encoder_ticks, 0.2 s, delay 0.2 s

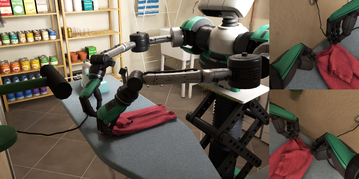R joints 92 28 -87 63 92 -50 27, 674 -66 936, -15 35 -92, 97 23 -7, 0, tips 16 43 122, 22 57 125, 5 55 124, -12 51 122, -28 53 109. L joints 97 22 -96 59 94 -52 27, 668 44 927, -19 -23 -95, -96 26 13, 0, tips 16 -45 122, 21 -58 125, 4 -54 124, -12 -52 121, -28 -54 109. Torso joints 237. Base. Camera 963 750 1388, -45 -80 -38, -87 50 -2
3096,2370,1058,2763,3095,1480,2356,0,16,43,122,22,57,125,5,55,124,-12,51,122,-28,53,109,3156,2300,955,2723,3123,1461,2360,0,16,-45,122,21,-58,125,4,-54,124,-12,-52,121,-28,-54,109,237,0,0,2048

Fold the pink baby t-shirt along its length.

3106,2364,1045,2767,3072,1471,2376,0,17,57,116,21,45,121,5,51,123,-12,51,122,-28,53,109,3149,2317,969,2728,3136,1466,2351,0,17,-57,117,20,-48,121,4,-53,123,-12,-52,122,-28,-54,109,237,0,0,2048
